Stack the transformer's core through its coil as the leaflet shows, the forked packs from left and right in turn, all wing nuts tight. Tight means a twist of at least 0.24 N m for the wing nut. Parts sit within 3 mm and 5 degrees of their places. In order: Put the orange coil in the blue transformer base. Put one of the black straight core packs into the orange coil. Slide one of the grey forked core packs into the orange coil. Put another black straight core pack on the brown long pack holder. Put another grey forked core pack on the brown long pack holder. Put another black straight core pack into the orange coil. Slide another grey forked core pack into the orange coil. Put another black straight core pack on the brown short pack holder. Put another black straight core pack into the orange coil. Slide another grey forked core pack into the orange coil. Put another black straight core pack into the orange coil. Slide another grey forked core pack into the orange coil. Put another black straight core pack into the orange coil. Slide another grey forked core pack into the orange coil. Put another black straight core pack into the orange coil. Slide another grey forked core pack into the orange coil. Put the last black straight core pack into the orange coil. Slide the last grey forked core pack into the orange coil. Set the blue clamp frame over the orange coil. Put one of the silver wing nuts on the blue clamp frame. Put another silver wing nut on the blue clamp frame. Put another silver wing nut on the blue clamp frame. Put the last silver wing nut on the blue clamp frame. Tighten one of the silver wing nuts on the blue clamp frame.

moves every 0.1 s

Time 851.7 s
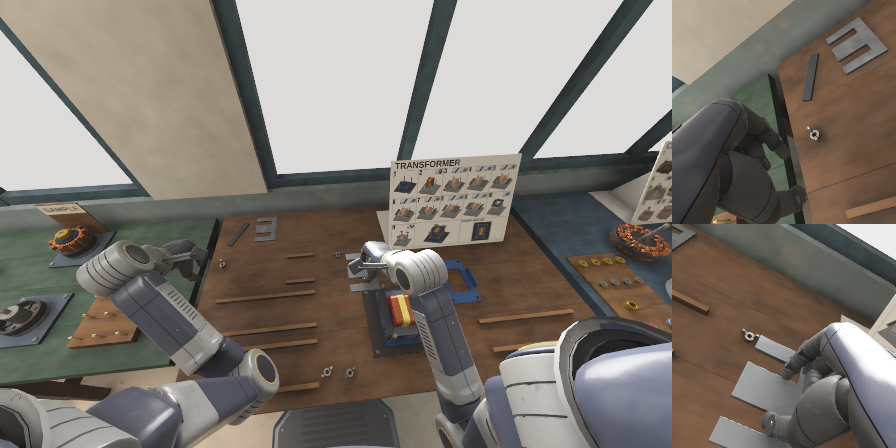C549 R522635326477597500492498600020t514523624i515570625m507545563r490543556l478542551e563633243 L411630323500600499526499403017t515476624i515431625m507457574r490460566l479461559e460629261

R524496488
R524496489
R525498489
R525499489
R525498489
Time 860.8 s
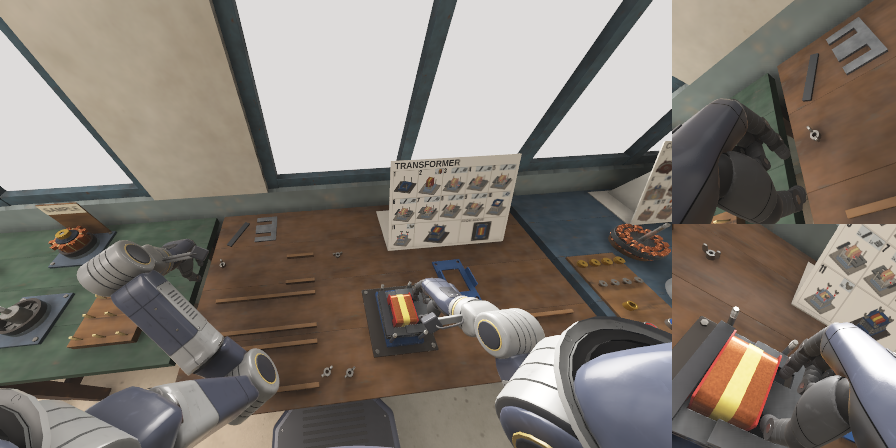C549 R555643305484599501492498600024t515520624i515574626m506543574r490541566l479539559e581612204 L411630323500600499526500403017t515476624i515431625m507457574r490460566l479461559e460629262

R512499501498498503500
R514500500e506499503
R515501500
R515501500
R514502500
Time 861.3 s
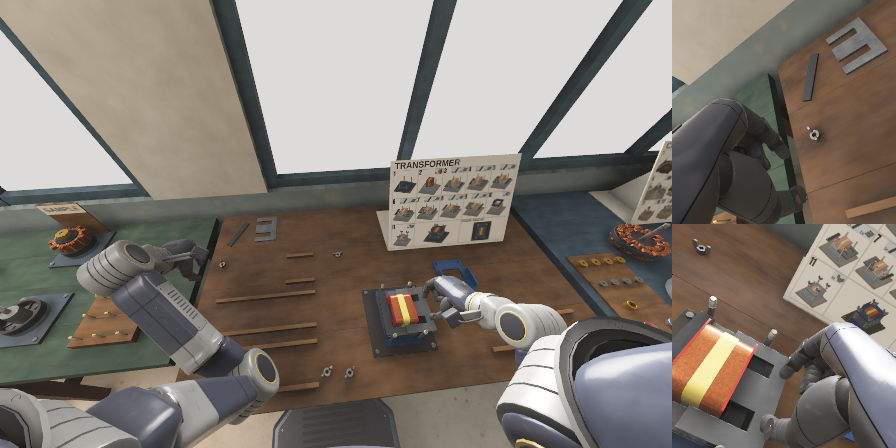C550 R561644308481598499490499600024t515520624i515574626m506543574r490541566l479539559e581614208 L410631326500600499526500403017t515476624i515431625m507457574r490460566l479461559e458631265

R513505501
R509508501
R505511499
R501511498
R500509499
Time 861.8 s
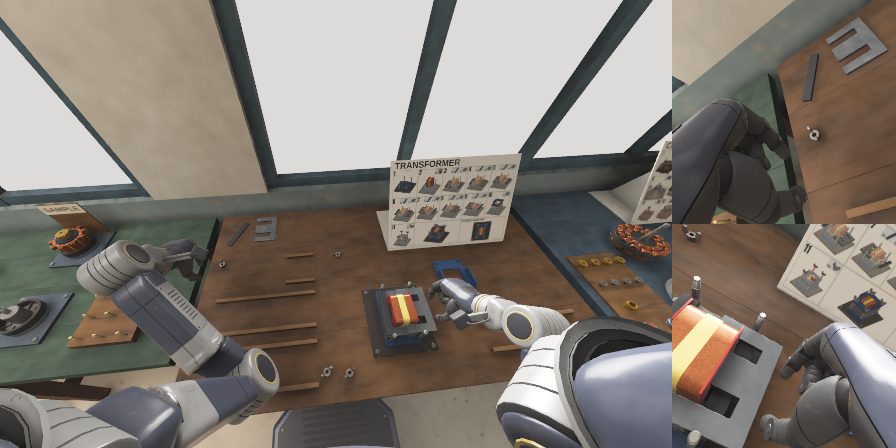C550 R565648308481598499491499600024t515520624i515574626m506543574r490541566l479539559e581614207 L410631326500600499526500403017t515476624i515431625m507457574r490460566l479461559e458631265

R499505499
R500502499
R500501499
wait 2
R499501499
R498501499
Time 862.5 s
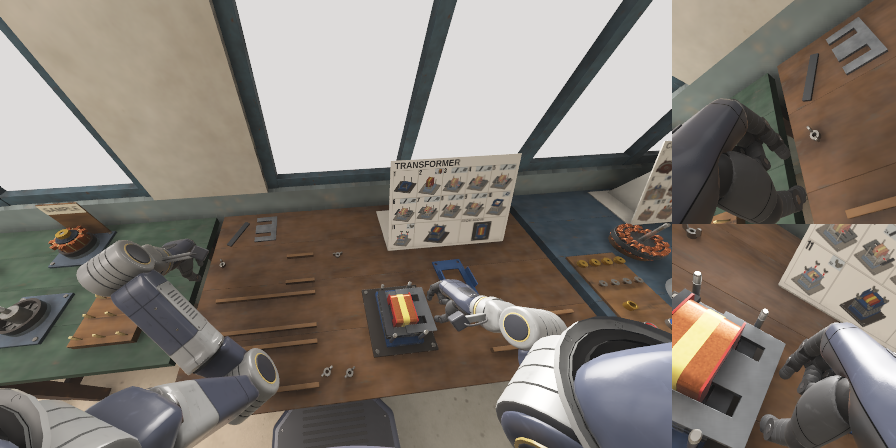C550 R565649308481598499490499600024t515520624i515574626m506543574r490541566l479539559e581614207 L410631326500600499526500403017t515476624i515431625m507457574r490460566l479461559e458631265

R496501500
R495501499
R494501498500499500500
R495500498
R494500499
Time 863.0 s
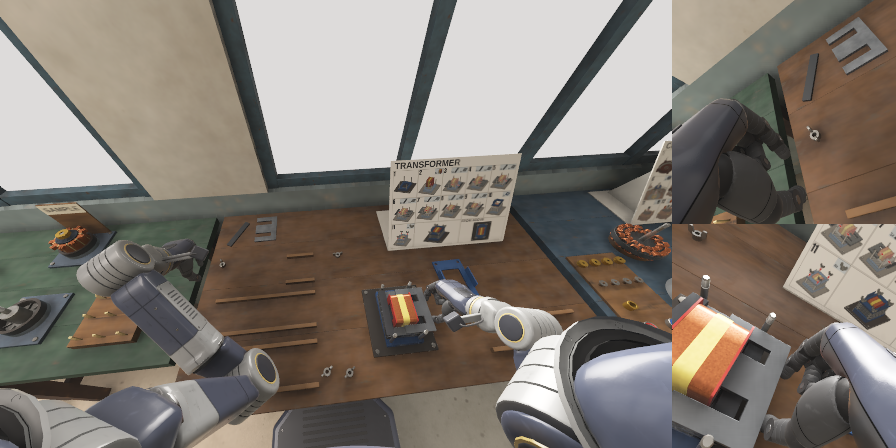C550 R563650308481598499490499599024t515520624i515574626m506543574r490541566l479539559e580614207 L410631326500600499526500403017t515476624i515431625m507457574r490460566l479461559e458631265

R494501499
R494501499
R494500499
R494500498t501500500
R494501498
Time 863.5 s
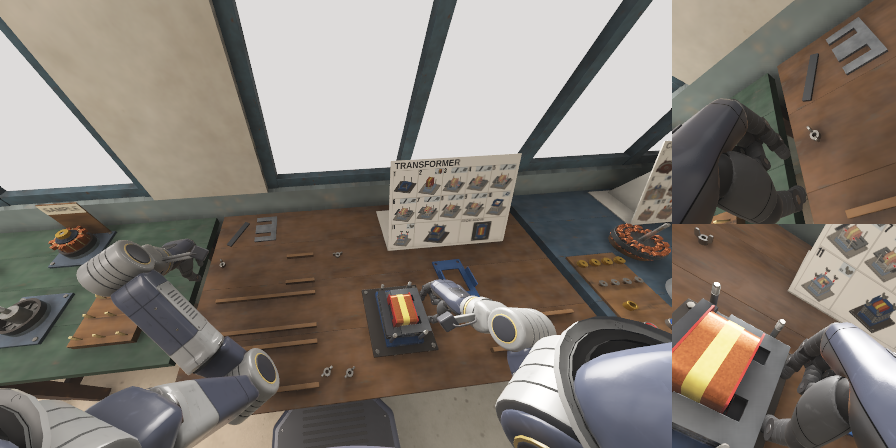C550 R560649308481598499490499599024t514519624i515574626m506543574r490541566l479539559e579614207 L410631326500600499526500403017t515476624i515431625m507457574r490460566l479461559e458631265

R495501499
R495501499
R494501499t501501500
R495500499
R496500499
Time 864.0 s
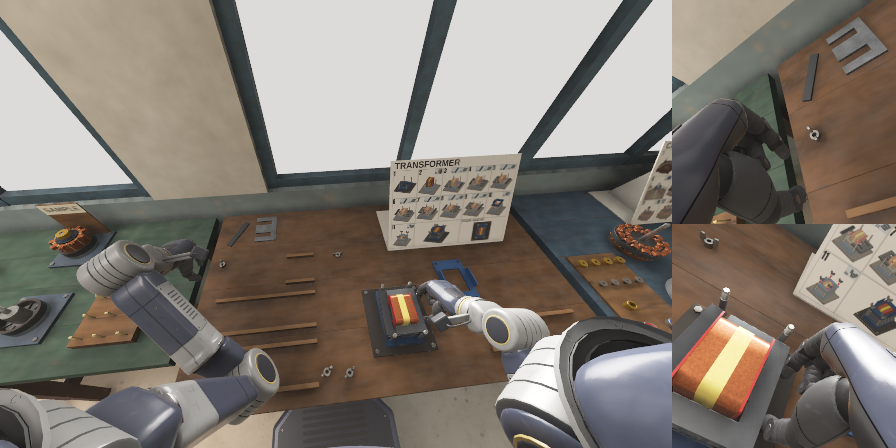C550 R557649308481598499490499599024t515520624i515574626m506543574r490541566l479539559e579615207 L410631326500600499526500403017t515476624i515431625m507457574r490460566l479461559e458631265

R497501499
R498501499
Ri500499499
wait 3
Lt500501500i500498500
Lt500508502i499489502
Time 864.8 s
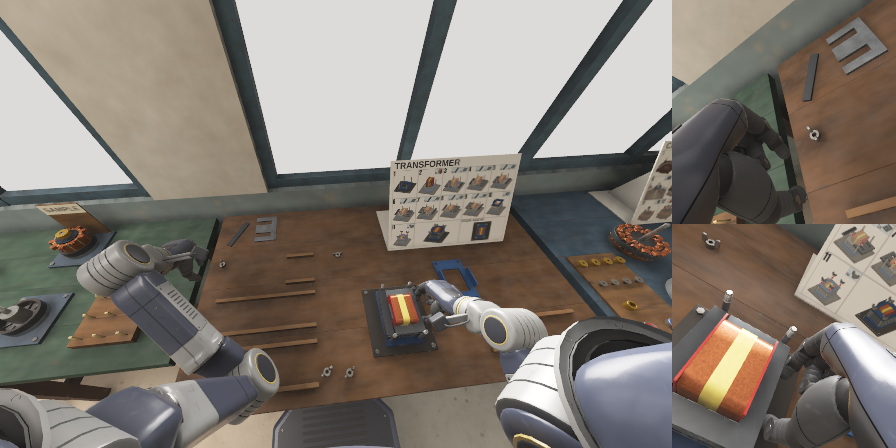C550 R556649308481598499490499599024t515520624i515574625m506544574r490541566l479539559e579615207 L410631326500600499526500403018t515476624i515430626m507457574r490460566l479461559e458631265

Rt501501499 Lt500521502i499476501
Lt500530499i500473499
Rt502500500i501500501 Lt501528497i501475497
hold
Ri500500501 Lt500508498
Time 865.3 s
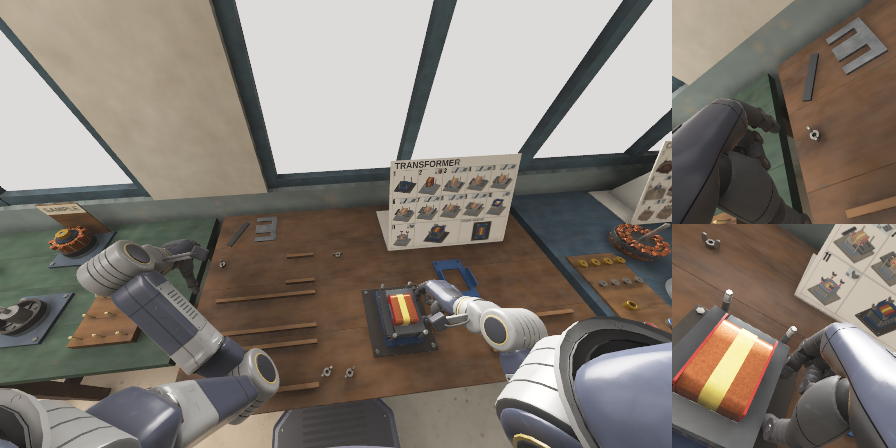C550 R556649308481598499490499599024t515520624i516574626m506544574r490541566l479539559e579615207 L410631326500600499526500403070t515511623i515395624m506457574r490460566l479461559e458631265

hold
Rt501500500
Lt500493502i500506502
R506500500i500499499 L500503505500497500500t500485502i500517500
R514499501 L500506514501492499500t500485500i500517497
R522498502t499500500i500500499e506498502 L500508522502488499500t500489498i500513493
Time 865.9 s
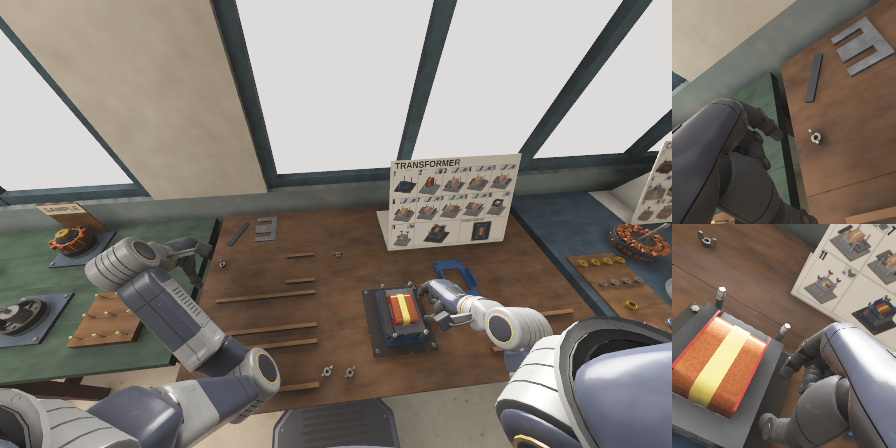C549 R559649309481598499490499599023t516520624i515573625m506544574r490541566l479539559e579615207 L410633329500600500531500405051t515499625i515411624m506457574r490460566l479461559e459631265

R528496503e509498504 L500510527502486499500t500493493i501512484
R531494503 L501512529501484499500t501490486i501511486
R531493503 L500513530502484499500t501490485i501510491
R532493503 L500513530502484500500t501489489i501508498
R532493503 L501512528502484500500t500489495i500505500
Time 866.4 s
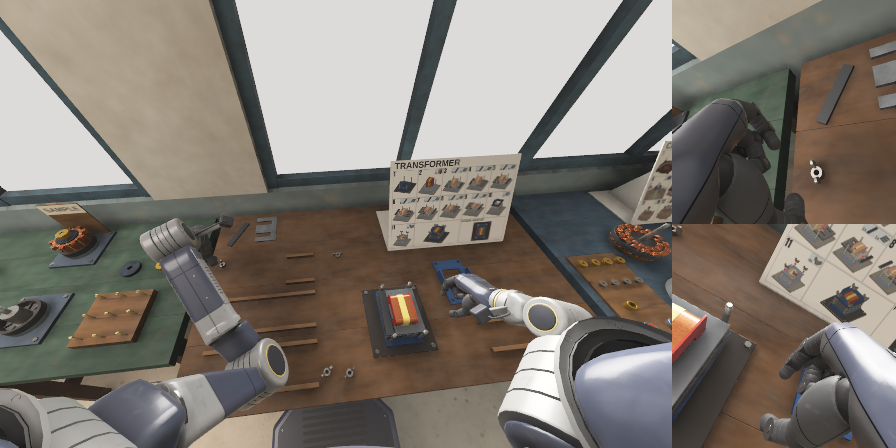C549 R578644308481598499489499599024t515520624i515574625m506544574r490541566l479539559e586612208 L411637343502600503557501418027t517484609i517427608m506457574r490460566l479461559e464626267

R531493503500501500500 L501511528502484499500t499498500i500501500
R530494502 L499511529502483499500t500498498i501504498m500500499r500499499l500500499
R530494503 L499512530502483499500t500499499i500501500m499500500r500499500l500500501
R531494503 L499512529502484500500t501497499i500501500
R531494503 L499512529502484500500t500499500m500500501r500500501l500500501
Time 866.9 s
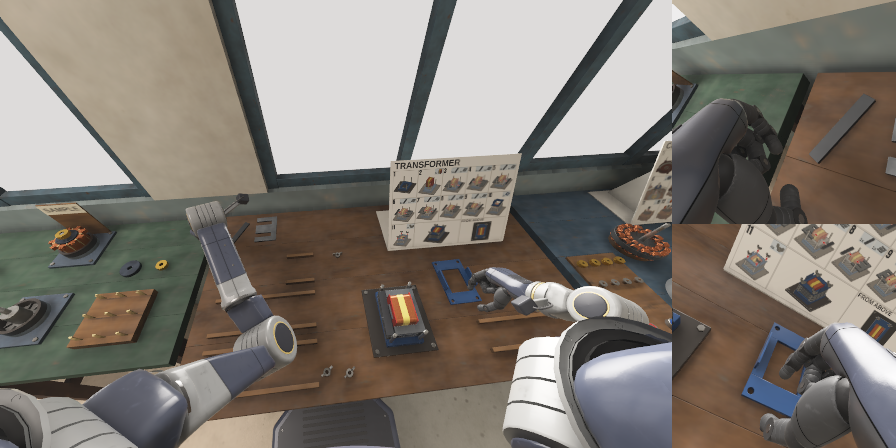C549 R595640310481598499490499600024t515520624i515574625m506544574r490541566l479539559e594610212 L412643359502600506580502440019t516478606i517431607m506457574r490459566l478461560e468620276

R531493502 L499511529502484499500t500498499i500503499m501500500r500500499l500500499
R531493503 L499510528502485499500t500500499i500501500r500501500l501500500
R530494503 L500510525502486499500t500497499i500503499m500500499r500500499l501500499
R528494502 L500508519502489500500t501499501i500498501m499500500r500500501l501500500e499485517
R525493502e509498512 L499505512502493500500
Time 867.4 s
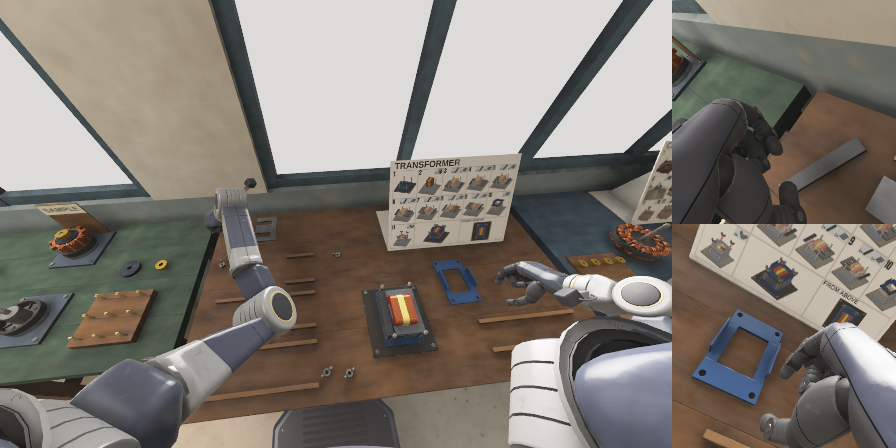C549 R612636312481598499490499600024t515520624i515574625m506544574r490541566l479539559e602605216 L411648374502600509593502463015t517475606i517433607m506457573r490460566l479461559e467611288

R519494501e506502512 L499503506501496500500m500500501
R512496500
R506497499
hold
hold
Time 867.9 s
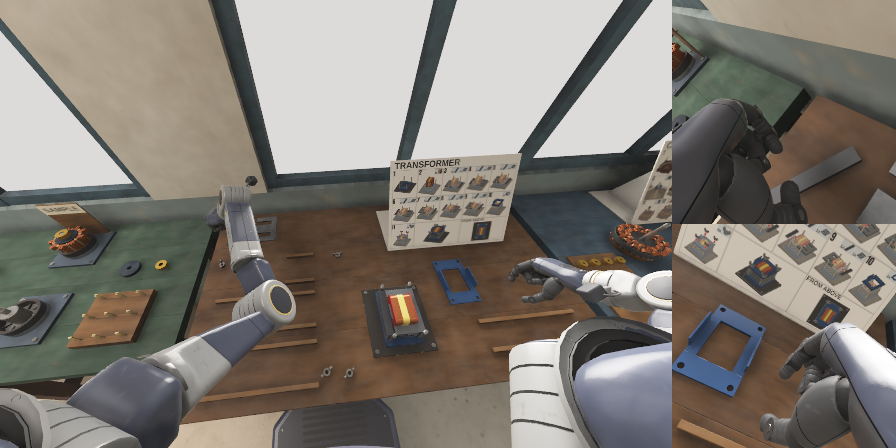C550 R617635315481598499490499600024t515520624i515574625m506544574r490541566l479539559e602607221 L410651379501599510594502466017t517475607i517431608m506457574r490460566l479461559e465612292

hold
L499503499
L498505499
L498507499500500499500
L498508499
L498509500
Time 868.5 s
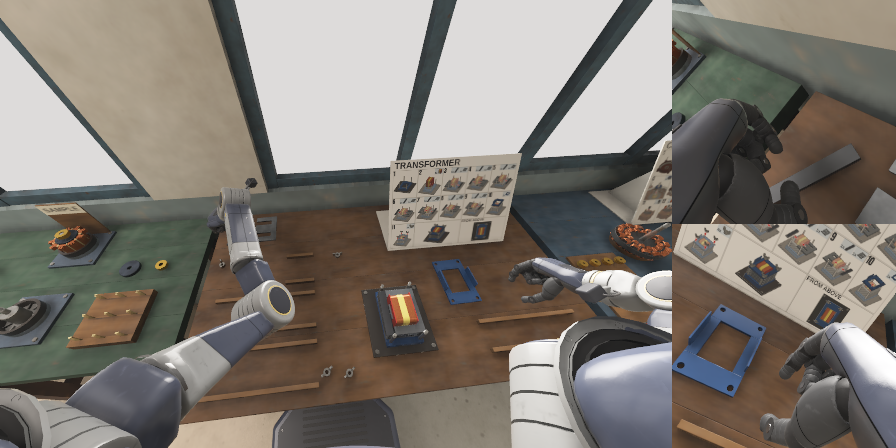C550 R617635315481598499491499600024t515520624i515574625m506544574r490541566l479539559e602607221 L410653379502599510594501466017t517475607i517431608m506457574r490460566l479461559e464612292

L499509500501501500500
L499509500
L499509499
L499509499
L500509500
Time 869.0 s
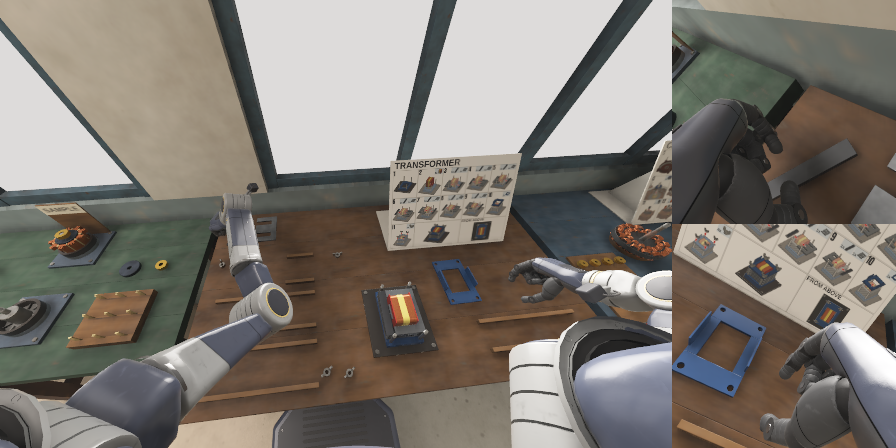C550 R617635315481598499491499600024t515520624i515574625m506544574r490541566l479539559e602607221 L409658379502599511594502465017t517475607i517431608m506457574r490460566l479461559e463614291

L499509499
L499508499
L499506499
L499504499
hold
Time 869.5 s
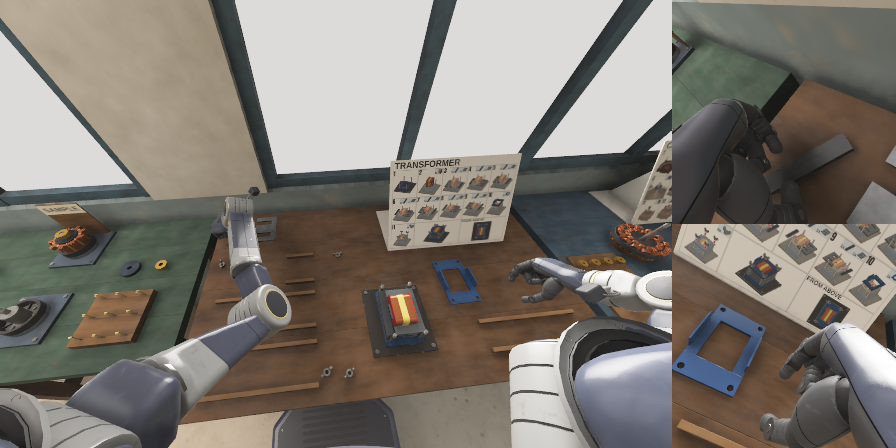C550 R617635315481598499491499600024t515520624i515574625m506544574r490541566l479539559e602607221 L409661379502599511594502465017t517475607i517431608m506457574r490460566l479461559e463614291

hold
hold
L499502499
L499504498
L499505498
L500505499
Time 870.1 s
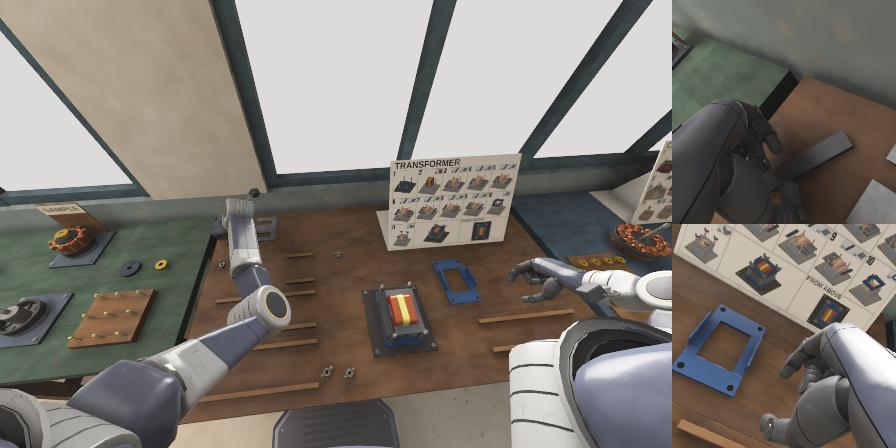C550 R617635315481598499491499600024t515520624i515574625m506544574r490541566l479539559e602607221 L409663379502599511594502465017t517475607i517431608m506457574r490460566l479461559e462615290

L499506500500499500500
L499506500
L499505499
L500504499
hold
